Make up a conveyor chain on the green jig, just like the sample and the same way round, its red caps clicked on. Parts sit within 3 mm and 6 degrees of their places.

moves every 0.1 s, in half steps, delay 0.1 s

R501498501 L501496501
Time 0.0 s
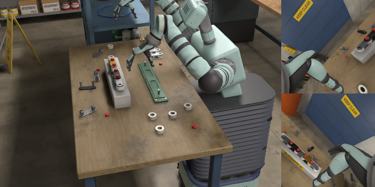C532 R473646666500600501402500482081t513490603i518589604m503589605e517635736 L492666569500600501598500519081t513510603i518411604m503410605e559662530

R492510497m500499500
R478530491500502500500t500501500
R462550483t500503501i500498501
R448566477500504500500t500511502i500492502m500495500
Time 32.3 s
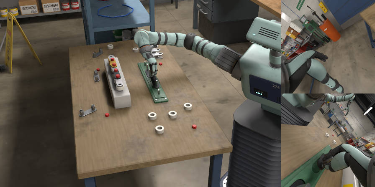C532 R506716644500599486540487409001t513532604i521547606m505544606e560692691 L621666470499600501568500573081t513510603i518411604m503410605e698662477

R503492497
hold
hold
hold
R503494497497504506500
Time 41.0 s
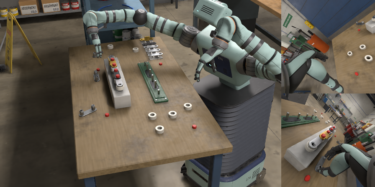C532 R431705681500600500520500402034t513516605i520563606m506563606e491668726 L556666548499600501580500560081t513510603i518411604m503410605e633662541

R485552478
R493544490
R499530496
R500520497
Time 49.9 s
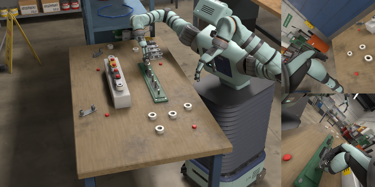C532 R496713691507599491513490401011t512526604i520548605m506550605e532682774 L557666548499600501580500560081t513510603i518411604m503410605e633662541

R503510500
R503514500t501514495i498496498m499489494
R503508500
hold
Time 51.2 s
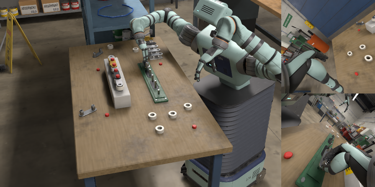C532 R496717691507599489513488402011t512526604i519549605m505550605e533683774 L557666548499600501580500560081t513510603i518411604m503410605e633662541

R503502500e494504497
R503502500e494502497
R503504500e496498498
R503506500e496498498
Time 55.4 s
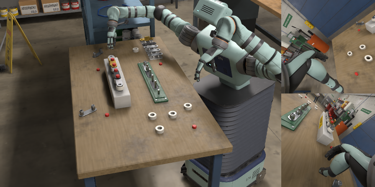C532 R445713731501600496466496406034t512516604i520562605m505563605e522676768 L556666548499600501580500560081t513510603i518411604m503410605e633662541

R430508560506520503500
R441510551507518502500
R452510542506514503500t500499500
R462512536506512503500
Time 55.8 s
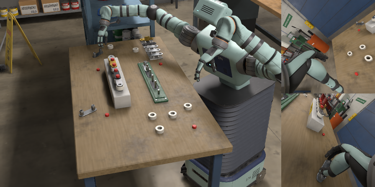C532 R431715743501600499454499411034t512516604i520562605m505563605e512672760 L556666548499600501580500560081t513510603i518411604m503410605e633662541

R474512528504510502500
R485512517
R494508508
R500502503
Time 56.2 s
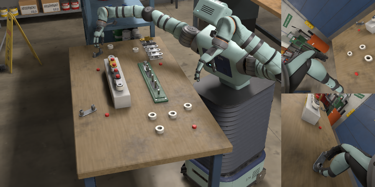C532 R425719748500600500449500414034t512516604i520562605m505563605e505672753 L556666548499600501580500560081t513510603i518411604m503410605e633662541

R503498500501502501500
hold
R503494500
hold
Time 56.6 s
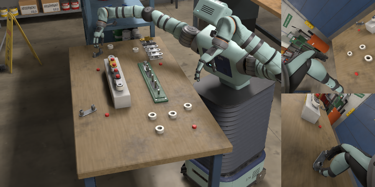C532 R425719748499600501449500414034t512516604i520562605m505563605e504672753 L557666548499600501580500560081t513510603i518411604m503410605e633662541

hold
hold
hold
R506494497
hold
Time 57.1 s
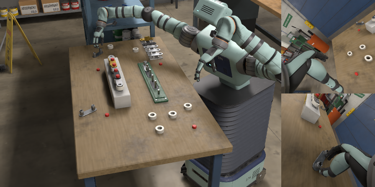C532 R425719748499600501449500414034t512516604i520562605m505563605e504672752 L556666548499600501580500560081t513510603i518411604m503410605e633662541

hold
hold
R506502500t500501500m500499500
R506508503t501505499i500498500m500497499
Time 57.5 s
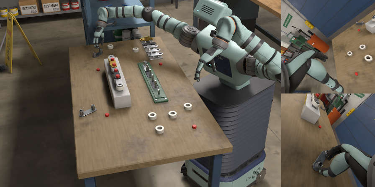C532 R425719748499600501449500414034t512516604i520562605m505563605e505672753 L556666548499600501580500560081t513510603i518411604m503410605e633662541

R506514503t500502500m500497500
R506522500t500503500i500499500m500498500
R506524500t501508499i500496500m500496499
R503520500t500501500i501500500m500499500
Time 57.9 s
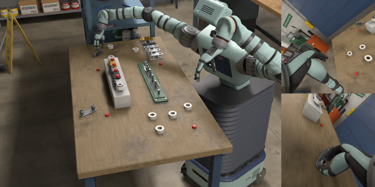C532 R425724749499600501449500414029t513519604i520561605m505560605e505673753 L556666548499600501580500560081t513510603i518411604m503410605e633662541

R503512497t500506499i500496499m500496499
R503506497t499497500i501500500m500501500
R503500500i500500501
Rt500496501i500501501m500502501
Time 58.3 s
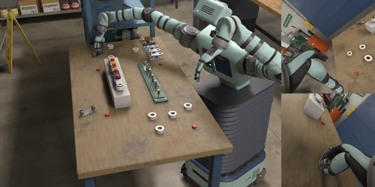C532 R425727749499600501449500414023t513522604i520558605m505558605e504674753 L556666548499600501580500560081t513510603i518411604m503410605e633662541

hold
Rt500501501i500496500m500498501
Rt500505500i500494500m500495500
Rt500506500i500494500m500494500
Rt500506500i500493500m500494500
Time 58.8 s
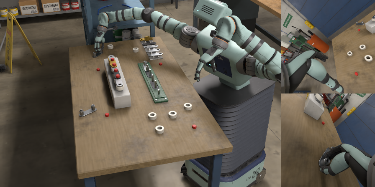C532 R425727749499600501449500414021t513522605i520555606m505556606e504674753 L556666548499600501580500560081t513510603i518411604m503410605e633662541

Ri500493500m500494500
R504496499t500505500i500499500m500494500
Rt500501499i499498499m500498499
Rt501508498i499494498m500497498
Rt502513496i498491497m500495497
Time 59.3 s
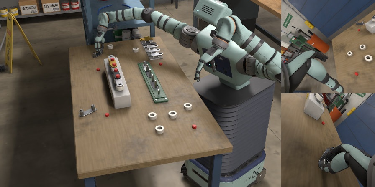C532 R425727749499600501449500414014t512525605i520551606m505551606e504674753 L556666548499600501580500560081t513510603i518411604m503410605e633662541

hold
hold
R504468499
R506440495500498500500
R515418483500496500500
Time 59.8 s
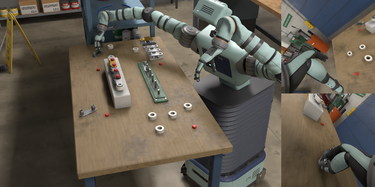C532 R425724749499600501449500414011t512526604i520551606m505550605e505673753 L556666548499600501580500560081t513510603i518411604m503410605e633662541

R525404471500494500500t502513496i499491497m500495498
R538406459499492501500t502514495i499490497m500494497
R550418448499488501500t502516495m499493497
R558432437497484500500i498489497
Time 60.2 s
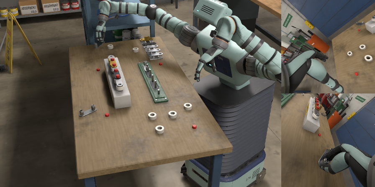C532 R431705742499600501453500412011t513527604i521551606m506550605e510671758 L557666548499600501580500560081t513510603i518411604m503410605e634662541

R563444427497484500500i497488496
R567454420497482500500
R569464416497480500500
R570472414496480498500
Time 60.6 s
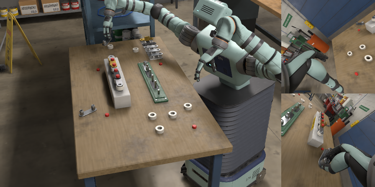C532 R445695726498600500465499406009t513528604i521552607m504548605e518673764 L556666548499600501580500560081t513510603i518411604m503410605e633662541

R570480414496480498500
R572486413496480498500
R572492413496480498500e499506501
R572496413496480498500e492508497
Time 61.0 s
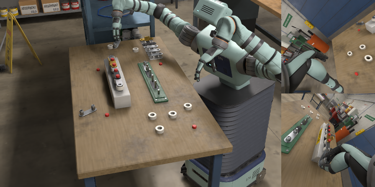C532 R460691708498600498478498402009t513528604i521552607m504548605e521673767 L556666548499600501580500560081t513510603i518411604m503410605e633662541

R573498414496478498500i497486495m501496498
R575504416497480497500
R575508416496480498500
R575512419496480498500
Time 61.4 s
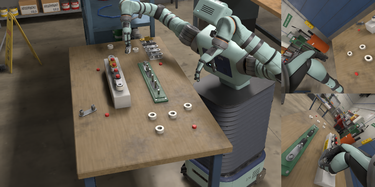C532 R475692690498600497493497400009t513528604i521552607m505548605e520674766 L556666548499600501580500560081t513510603i518411604m503410605e633662541

R574514422496480498500
R569520424496482498500
R560524430497484497500
R553526439497484497500
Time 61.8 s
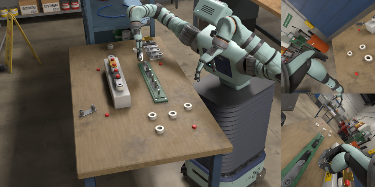C532 R490697673499600495506495400009t513528604i521552607m505548605e517672764 L557666548499600501580500560081t513510603i518411604m503410605e633662541

R548526449496486498500
R541526459496490498500
R534526466499492499500
R525526474499494499500
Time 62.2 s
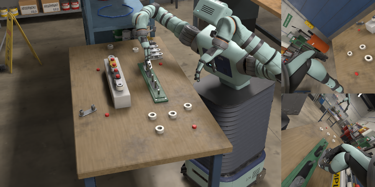C532 R499703663500600494515494401009t512528604i521552607m505548605e512669759 L557666548499600501580500560081t513510603i518411604m503410605e633662541

R516524482499496499500
R512520492
R509514497
R506506500499498501500
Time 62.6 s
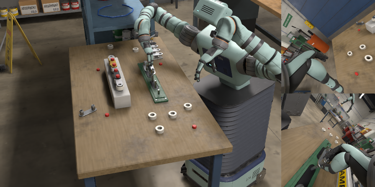C532 R502709659501600494518494402009t512528604i521552607m505548605e510668756 L556666548499600501580500560081t513510603i518411604m503410605e633662541

hold
R501496501499500499500i497485494m500497499
hold
hold
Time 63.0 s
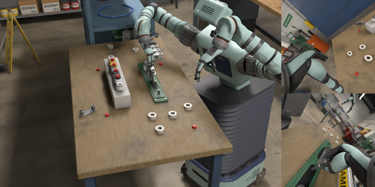C532 R502709659501600493518493402009t512528604i521551606m505548605e510668757 L557666548499600501580500560081t513510603i518411604m503410605e633662541

hold
hold
hold
R501498501
hold
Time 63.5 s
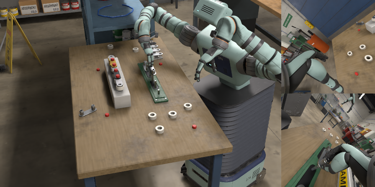C532 R502709659501600493518493402009t512528604i521551606m506548605e510668757 L557666548499600501580500560081t513510603i518411604m503410605e633662541

R501496501
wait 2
R500500503496504501500
R499502501492508500500t504514495
R499502501492506500500
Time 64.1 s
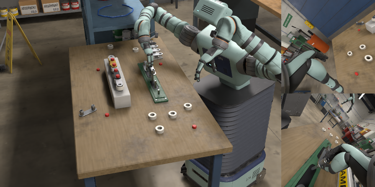C532 R502710659500600492517492402009t512528604i521551606m506548605e510669757 L557666548499600501580500560081t513510603i518411604m503410605e633662541

R501500501
R503500500
R503500500
hold
